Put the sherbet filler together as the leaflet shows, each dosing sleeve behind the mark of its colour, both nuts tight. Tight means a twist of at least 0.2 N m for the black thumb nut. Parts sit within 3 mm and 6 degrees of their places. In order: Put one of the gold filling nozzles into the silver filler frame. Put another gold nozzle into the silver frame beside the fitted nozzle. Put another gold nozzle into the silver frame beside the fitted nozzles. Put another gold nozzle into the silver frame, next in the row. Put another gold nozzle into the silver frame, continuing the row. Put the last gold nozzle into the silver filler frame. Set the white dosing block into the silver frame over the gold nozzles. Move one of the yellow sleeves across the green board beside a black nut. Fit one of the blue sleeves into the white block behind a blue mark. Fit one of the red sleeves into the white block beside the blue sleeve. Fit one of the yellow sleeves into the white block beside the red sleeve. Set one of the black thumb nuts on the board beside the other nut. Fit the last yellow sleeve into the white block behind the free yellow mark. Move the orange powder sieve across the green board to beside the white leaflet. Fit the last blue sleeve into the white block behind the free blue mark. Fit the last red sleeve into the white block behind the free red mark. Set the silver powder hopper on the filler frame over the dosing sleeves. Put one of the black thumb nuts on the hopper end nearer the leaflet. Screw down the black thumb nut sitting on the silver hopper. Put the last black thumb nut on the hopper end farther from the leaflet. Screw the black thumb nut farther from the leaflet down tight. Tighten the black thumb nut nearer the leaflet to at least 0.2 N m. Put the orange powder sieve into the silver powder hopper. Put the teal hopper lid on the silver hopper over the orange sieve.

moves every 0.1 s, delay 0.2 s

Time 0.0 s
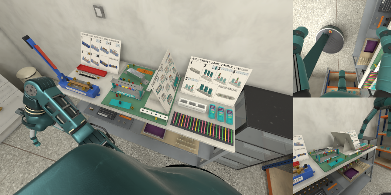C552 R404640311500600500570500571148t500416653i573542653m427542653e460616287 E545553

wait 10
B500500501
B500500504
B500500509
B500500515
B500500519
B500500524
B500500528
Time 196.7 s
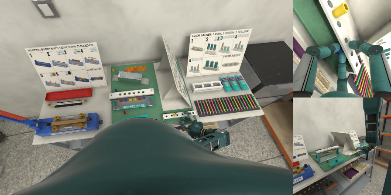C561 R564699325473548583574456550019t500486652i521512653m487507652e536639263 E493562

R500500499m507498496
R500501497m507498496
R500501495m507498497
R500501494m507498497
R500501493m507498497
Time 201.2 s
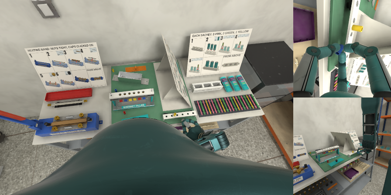C561 R558693314471558576523427564010t500486652i511506649m487507652e518645256 E493562

R471483501494476475500t500508496i498499499m513494493
R471486505494476474500t500507497i501501501m511495494
R471489508495476474500t500506497i503502502m510496495
R472492511496476474500t500507497i502501501m511495494
R472494514497475473500t500509496i499500500m513495494
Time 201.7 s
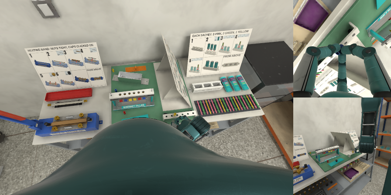C561 R545686313475578557460438568006t500487652i506503646m488507652e503647251 E493562

R472497515497475473500t500510495i497498498m514494492
R472500515498475473500m514494492
R471502515498475473500m514494493
R471504515498475474500m514494493
R472507514498476474500m514494492
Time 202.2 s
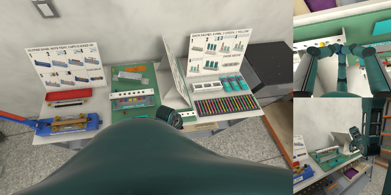C561 R531684319494590544413474542006t500487652i506503646m488507652e499646241 E493562

R474510514498477475500m514494492
R478514512499480479500m514494492
R483517510499484484500m514494493
R490519505499490490500t500506497i504502502m509496495
R496518502t500503499i507504504m506498498
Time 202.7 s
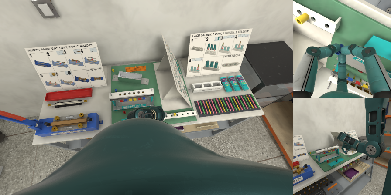C561 R518688326517589543402518502005t500487652i505503646m488507652e504646237 E493562

R500512500m506498498
Rm506498497
Rm506498497
Rm506498497
R500501500m506498497
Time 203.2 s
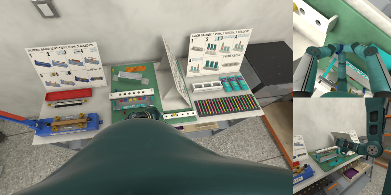C561 R515695327521587544404527494011t500486652i511506650m488507652e505646238 E493562

R500505500501500501500m506498497
R500510500501500502500
R500512499501500502500
R500510499
R500506499
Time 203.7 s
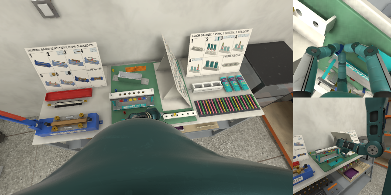C561 R515697327520587545403525494011t500486652i512507650m488507652e505646237 E493562

hold
Rt500506497i499499499m508497496
Rt500507497i497499499m509496496
Rt500506498m507497497
Rt500501499i500500501m502499499
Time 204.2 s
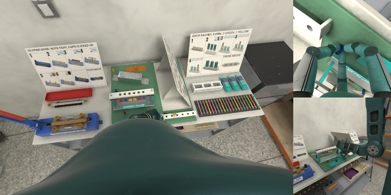C561 R515699327519587546403525494011t500486652i511507649m488507652e505646237 E493562

R500500500t500499500i502501501m499500500
Rt500498500i503502501m499501500
R500499501t500498500i504502500m498501500
R500498501t500497500i504502500m498501500
R500497500t500497500m497502500
R500494500t500496500i502501501
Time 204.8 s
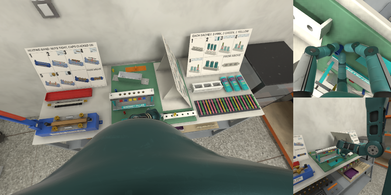C561 R515699327519587545403524494015t500484652i513507650m486508652e505646237 E493562

R500490500i502501502
R500487500i502501502m498501500
R501488500
R500492500i502501501
R500497500
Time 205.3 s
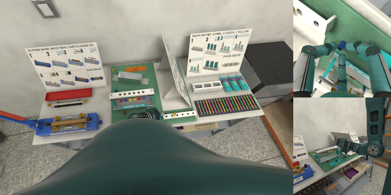C561 R515695327519587545403524494023t500480652i516509652m483510652e505646237 E493562

hold
hold
R500498502496496501500
R501495503492492501500t500497500i502501500m498501500
R501491505487487502500
R501489506483483502500i502501500
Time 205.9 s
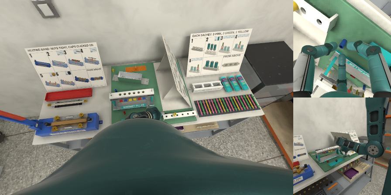C561 R515693327519587545403524494025t500479652i518510652m482510652e505646237 E493562

R502488507481481502500
R503489506481480502500
R503491506482481503500
R503495505484483503500
R502502504487486502500
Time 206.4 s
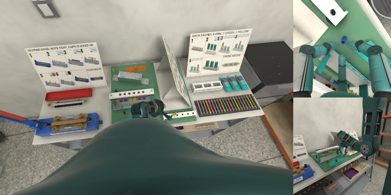C561 R516688330505598520410514459029t500477652i520511652m480511652e502647246 E493562

R502508502490490501500
R501513500495495500500
R500514500498498500500
R500510499
R500504500
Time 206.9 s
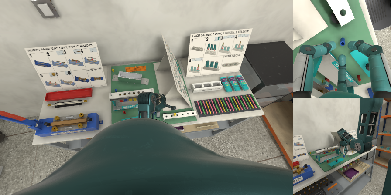C561 R517689331500600500421500439030t500477652i520511652m480511652e502647255 E493562

hold
hold
R499505500
R499510500
R500512500
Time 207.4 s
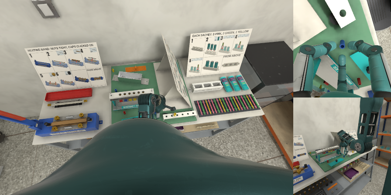C561 R517693331500600500421500439030t500477652i520511652m480511652e502647255 E493562

R500510500
R500506500
R500503500
hold
R500500500t500502500i498499500m501499500
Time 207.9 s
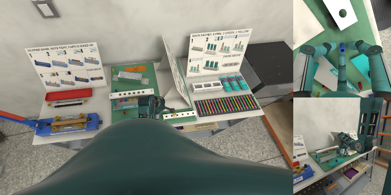C561 R516697331500600500421500439030t500477652i520511652m480511652e502647254 E493562

Rt500505500i496498500m503498500
hold
Rt500505500i496498500m503498500
Rt500505500i496498500m504498500
Rt500505500i496498500
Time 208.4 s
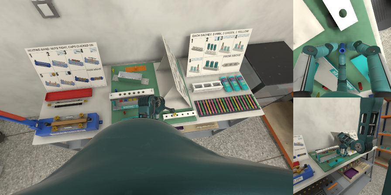C561 R516698331500600500421500439022t500481652i517510652m483510652e502647254 E493562

Rt500505500i496497500m504498500
Rt500505500i496497500m504498500
Rt500505500i495497500m504498500
Rt500501499i497498498m502499499
Rt500505497i492496495m507496496
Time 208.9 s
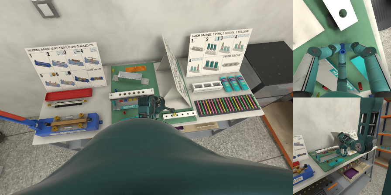C561 R516698331500600500421500439012t500487653i512507653m487508653e502647254 E493562

Rt500509495i488493492m512493493
Rt500511494i486492492m513492492
R500498500t500510495
R500491500
R500481500
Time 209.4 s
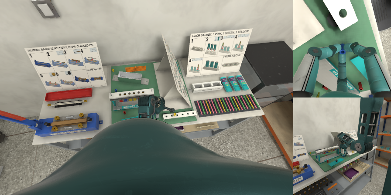C561 R516698331500600500421500439009t500489652i511506652m488507652e502647254 E493562

R497472503
R493466507
R488460514
R484456520
R480456525
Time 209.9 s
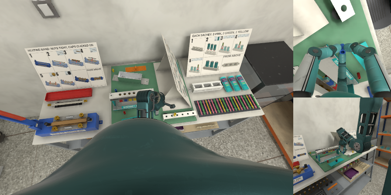C561 R515685333500600500421500439009t500489652i511506652m488507652e502647257 E493562

R477460527
R474467531
R474476534
R478489532
R484501525
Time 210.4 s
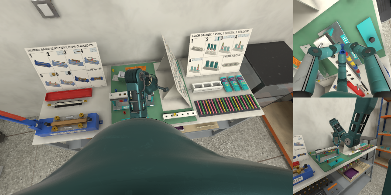C561 R503665346500600500421500439009t500489652i511506652m488507652e498642277 E493562

R491510514
R496513506
R499510501
hold
hold
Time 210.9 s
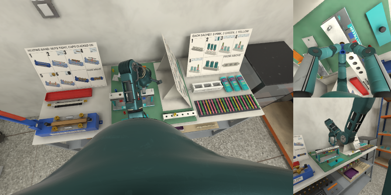C561 R497667355500600499421500439009t500489652i511506652m488507652e494638286 E493562

hold
R500500501501500502500
R500500501501500505500
R501501501501500506500
R501503501500500505500
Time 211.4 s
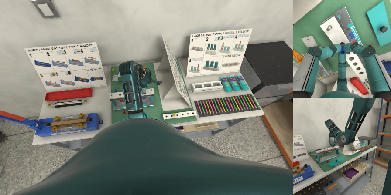C561 R497668355498600500421499439009t500489652i511506652m488507652e495638286 E493562

R500505501500500503500
R499505501
R500505500
R500500500
hold
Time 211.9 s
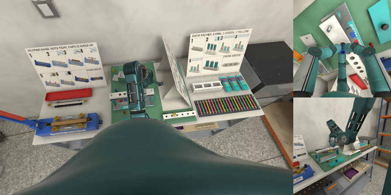C561 R497669356492600501421494439008t500489652i511506652m488507652e496639286 E493562

hold
hold
hold
hold
R500497499
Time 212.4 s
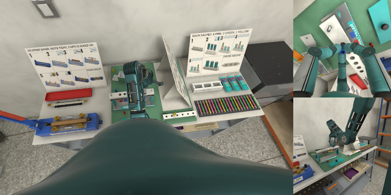C561 R497669356492600501421494439008t500489652i511506652m488507652e496639285 E493562

R500495500
hold
hold
hold
R501501499
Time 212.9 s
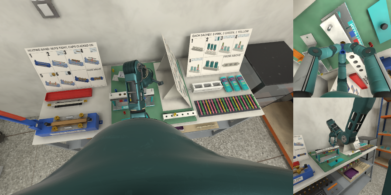C561 R497668356492600501421494439008t500489652i511506652m488507652e496638286 E493562

R502503498501500500500
R502505497502500500500
R501505498
R500505500
R500506501
hold
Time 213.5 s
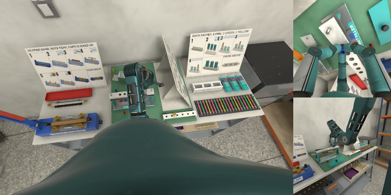C561 R498670355492600503421495439008t500489652i511506652m488507652e497639284 E493562

R500502500
hold
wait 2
Rt500504498i493497497m506496497
R499499500t500499500i499500500m501500500
Ri501500500m499500500
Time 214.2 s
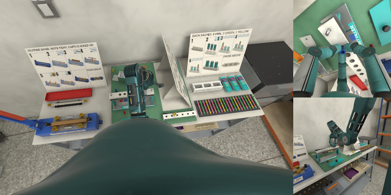C561 R498671355492600502421495439008t500489652i511506652m488507652e497640283 E493562

R500498501t500499500i501501500m499501500
Rt500498499i502501499m498501499
R500497500t500497499i502501499m498501499
R500491500t500494500i505503500m495503500
R500484500m496502501
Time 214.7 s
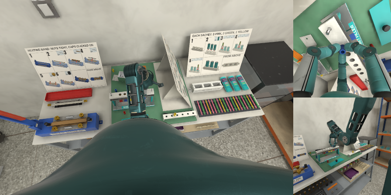C561 R497670355492600502421495439013t500487652i513507653m486508652e497639284 E493562

R500487500t500496501m498501501
hold
hold
hold
R494496493501500499500
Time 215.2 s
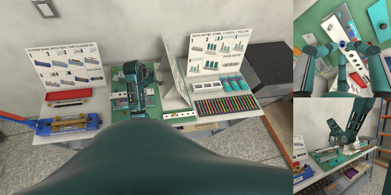C561 R497666355492600503421495439024t500480652i518510653m482510652e496639285 E493562

R488493484502499499500t500497500i502501500m498501500
R480495474503499500500t500496500i503502500m497502500
R476501468503498500500
R472510465503498500500
R470518466502498501500
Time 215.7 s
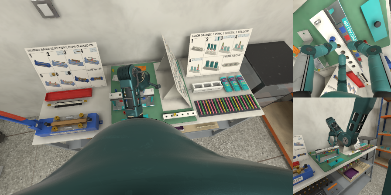C561 R492664348493600506422498438028t500477652i519511653m480511652e495641280 E493562

R470525469502498501500
R470529473502497502500
R471533478502497502500
R472535485502497502500
R478534495501497501500
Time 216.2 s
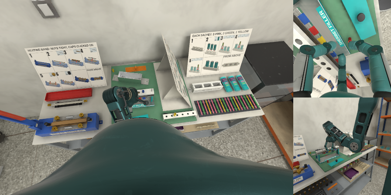C561 R478674333492599510424500435031t500476652i521512653m479512652e495646263 E493562

R484531502500497501500
R491524504
R496517503
R499509501
hold
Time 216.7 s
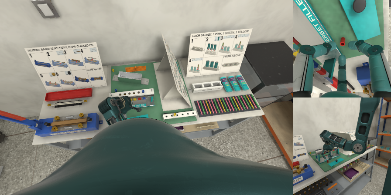C561 R468691330490599511427500431031t500476652i521512653m479512652e496646257 E493562

R500500500
hold
R500501501
R499506501
R498511502
R498513502
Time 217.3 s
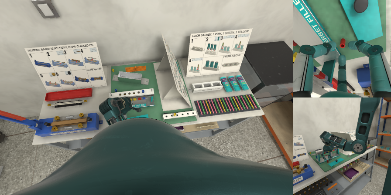C561 R468692331489599511427500431031t500476652i521512653m479512652e496646258 E493562

R499511502
R500507501
hold
hold
Rt500502500i497498500m502499500
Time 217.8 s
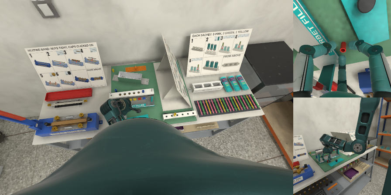C561 R467697332489599511427500431031t500476652i521512653m479512652e496646258 E493562

Rt500505500i495497500m504498500
hold
Rt500505500i495497500m504498500
Rt500505500i495497500m504498500
Ri495497500m504498500
Rt500505500i495497500m504497500
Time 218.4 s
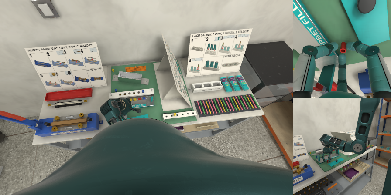C561 R467698331489599511427500431021t500481652i516509653m483510652e496646258 E493562

Rt500505500i495497500m504497500
Ri495497500m505497500
Rt500502499i496498498m503498498
Rt500506496i491495494m508495495
Rt500510494i486492490m513492491
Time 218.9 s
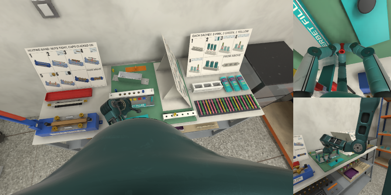C561 R467697332489599511427500431011t500487653i511506654m487508653e496646258 E493562

hold
Rt500507497i490494494m510494495
Rt500502499i497498499m503498499
R500500499t500499500i501500500m499500500
Rt500498500i501501500m498501500
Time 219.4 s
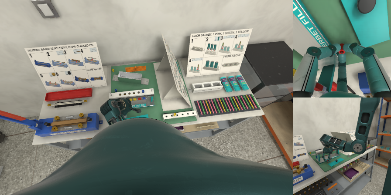C561 R467698331489599511427500431008t500487652i510506652m488507652e496646258 E493562

Rt500498500i502501500m498501500
Rt500497500i502501500m498501500
Rt500496500i505503500m496502500
Rm498501500
hold
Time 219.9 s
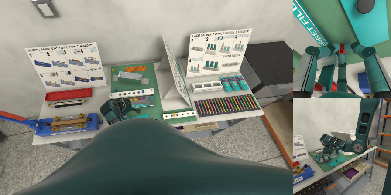C561 R467698331489599511427500431014t500484652i512507653m485508652e496646258 E493562

Rt500499500
hold
R500501500
R500502500t500502500i497498499m502499500
Rt500505500i495497499m504498500
Ri495497500m504498500
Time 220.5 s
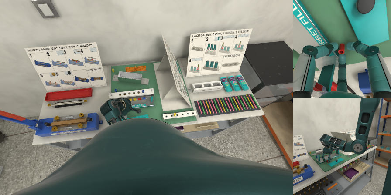C561 R467698331489599511427500431021t500481652i516510653m483510652e496646258 E493562

Rt500505500i496498500m504497500
Rt500505500i496498500m505497500
Rt500503500i495497500m502499500
Rt500502499i496497498m504498498
Rt500506496i491495494m510495494
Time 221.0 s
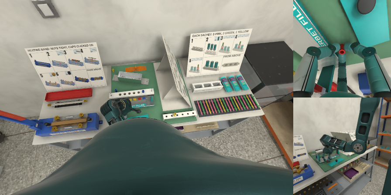C561 R467698331489599511427500431012t500486653i512507653m487507653e496646258 E493562

Rt500509495i488493492m513493492
Rt500507496i491495494m510494494
hold
Rm509495495
hold
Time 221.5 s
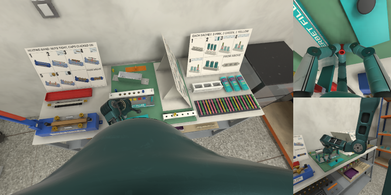C561 R467698331489599511427500431009t500487652i510506652m488507652e496646258 E493562

hold
R501491500
R502481499
R506471497501499500500
R511465497500498500500
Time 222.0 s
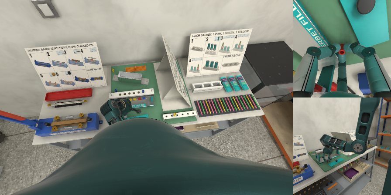C561 R467698331490599511427500431009t500487652i510506652m488507652e496646258 E493562

R517458503499496499500
R523454512499494498500t500508496i489494494m511493493
R527455522498492497500t500509495i488493493m512492492
R528461530498491497500t500510495m513492492
R529467537498490498500
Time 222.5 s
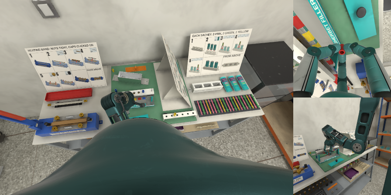C561 R474678333490599511431501427009t500487652i510506652m488507652e496646260 E493562

R529475540498490498500i487492493
R524489537498492498500
R518501530499494499500
R509511517500496499500
R503514507
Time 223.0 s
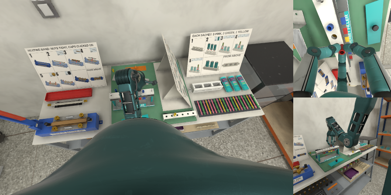C561 R488663350492600505444500417008t500488652i510506652m489507652e495641278 E493562

R499511501
hold
hold
hold
R500500499
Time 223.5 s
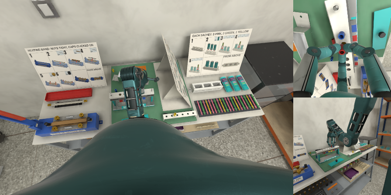C561 R490668355493600505447500415008t500488652i510506652m489507652e496641280 E493562

R500501498499500498500
R499502497497500496500
R498504498
R499506500499500498500
R500507500
